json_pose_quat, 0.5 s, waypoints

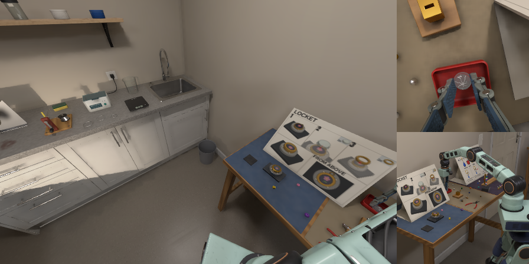R 479 -512 32, 0 0 -100, 59 80 0, 29. Base. Camera -2 165 666, 69 27 -67, 36 -93 0
{"arm": {"position": [0.479, -0.512, 0.032], "rotation": [0.002, -0.313, -0.950, -0.001], "gripper": 0.029}, "base": [0.000, 0.000, 0.000]}

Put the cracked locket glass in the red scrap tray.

{"arm": {"position": [0.480, -0.513, 0.027], "rotation": [0.000, -0.312, -0.950, 0.001], "gripper": 0.044}}
